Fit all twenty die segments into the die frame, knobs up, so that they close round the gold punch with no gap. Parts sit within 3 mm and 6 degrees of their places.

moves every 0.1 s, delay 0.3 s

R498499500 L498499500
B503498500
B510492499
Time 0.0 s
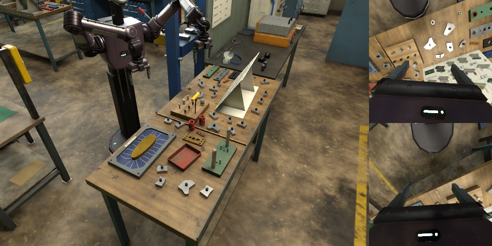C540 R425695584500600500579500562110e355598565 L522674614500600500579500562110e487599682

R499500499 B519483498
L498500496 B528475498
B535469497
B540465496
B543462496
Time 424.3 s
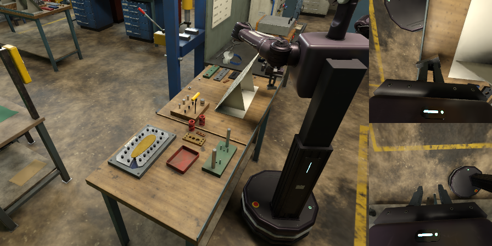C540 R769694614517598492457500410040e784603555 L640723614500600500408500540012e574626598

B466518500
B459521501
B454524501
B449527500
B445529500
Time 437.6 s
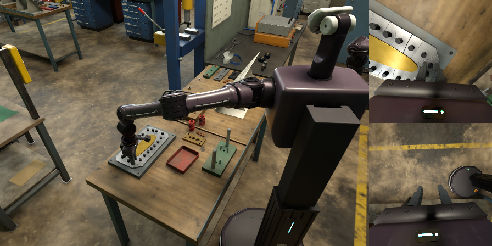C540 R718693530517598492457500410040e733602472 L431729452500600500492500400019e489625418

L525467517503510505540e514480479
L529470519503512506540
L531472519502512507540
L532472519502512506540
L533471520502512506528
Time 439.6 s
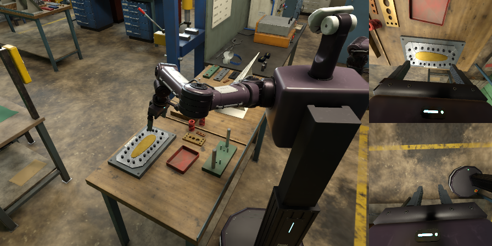C540 R718693530517598492457500410040e733603472 L461689474479597512451500413104e505607400

hold
hold
hold
hold
hold
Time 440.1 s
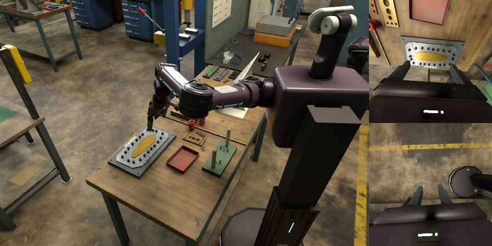C540 R718693530517598492457500410040e733603472 L461689474479597512451500413104e505607400

done
